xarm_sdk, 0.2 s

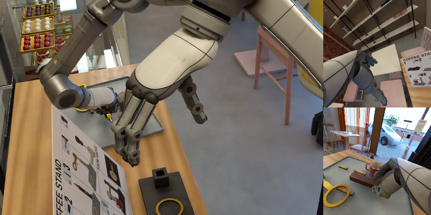R 447 -602 50, -21 -37 -91, -97 22 13, 15, tips 16 35 133, 26 66 135, 7 66 135, -11 43 65. L 663 93 506, 0 0 -100, -100 0 0, 104, tips 9 10 133, 25 -112 135, 7 -113 135, -11 -113 131. Base. Camera 921 519 899, -42 -69 -58, -83 56 -7
right.set_servo_cartesian([447.0, -602.3, 49.7, 171.8, -23.6, -99.8])
right.set_gripper_position(120)
right.move_thumb(16.1, 35.0, 133.5)
right.move_index(26.0, 66.2, 135.0)
right.move_middle(7.2, 65.5, 134.8)
right.move_ring(-10.7, 43.4, 65.1)
left.set_servo_cartesian([663.2, 93.5, 505.7, 179.9, 0.1, -90.0])
left.set_gripper_position(850)
left.move_thumb(8.8, 9.9, 133.1)
left.move_index(24.9, -112.5, 134.8)
left.move_middle(6.5, -112.5, 135.3)
left.move_ring(-11.3, -113.2, 131.3)
base.move(0.0, 0.0, 0.0)

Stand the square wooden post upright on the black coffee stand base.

right.set_servo_cartesian([447.0, -601.8, 56.6, 171.6, -23.7, -99.8])
right.set_gripper_position(2)
right.move_thumb(17.1, 55.0, 126.5)
right.move_index(24.1, 57.4, 132.0)
right.move_middle(6.5, 55.5, 130.7)
right.move_ring(-10.7, 44.4, 62.9)
left.set_servo_cartesian([663.0, 93.5, 505.7, 179.9, 0.1, -90.0])
